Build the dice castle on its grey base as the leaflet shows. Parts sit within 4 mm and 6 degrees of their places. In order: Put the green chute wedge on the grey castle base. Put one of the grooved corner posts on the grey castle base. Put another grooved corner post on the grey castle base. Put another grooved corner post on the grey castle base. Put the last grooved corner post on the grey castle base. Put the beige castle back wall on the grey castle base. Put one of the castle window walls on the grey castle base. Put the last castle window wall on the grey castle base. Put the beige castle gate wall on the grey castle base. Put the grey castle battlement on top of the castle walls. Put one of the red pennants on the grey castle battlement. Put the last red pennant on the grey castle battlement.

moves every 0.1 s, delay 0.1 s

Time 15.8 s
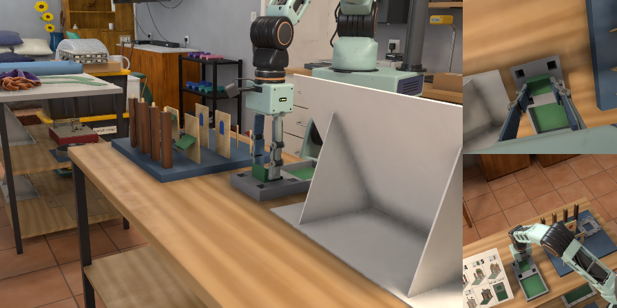C516 R519577488499600500447500585048e563446538

R500502499
hold
hold
R500500500
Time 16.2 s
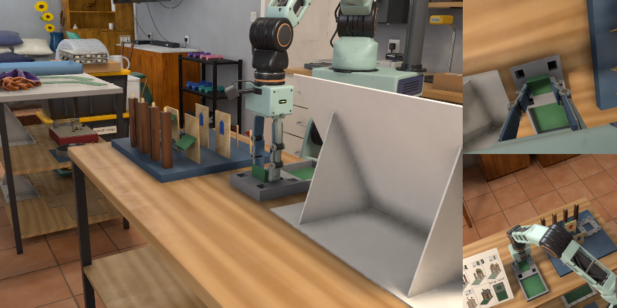C516 R519578487499600502447498585048e563447537

hold
hold
hold
R500501499500500500514
R500501499500500500513
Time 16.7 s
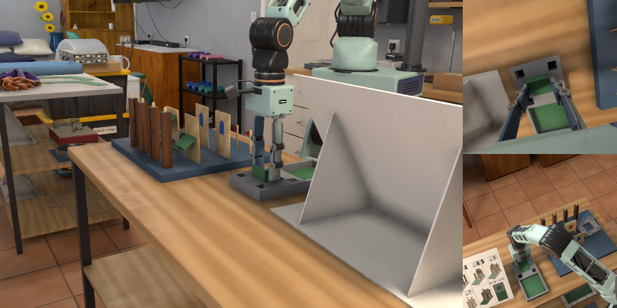C516 R519578487499600502447498585048e563447537

hold
hold
hold
hold
R499491500
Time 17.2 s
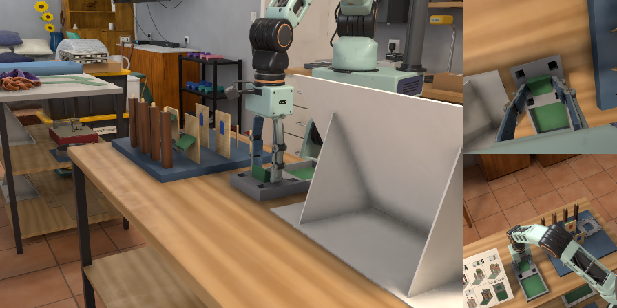C516 R519578487499600502447498585062e563447537

R498481501500500500472
R493470502
R485465505
R473465510
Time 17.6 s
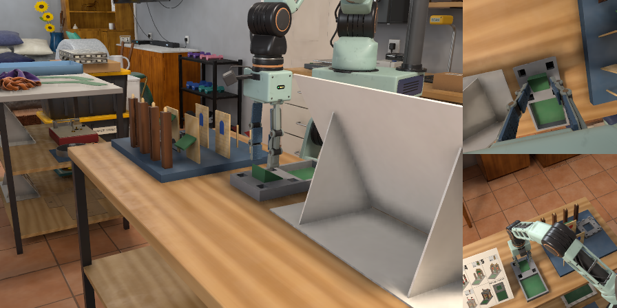C516 R517568487499600502447498585045e564443539

R464469515
R458474518500499500500
R457477517
R457478516
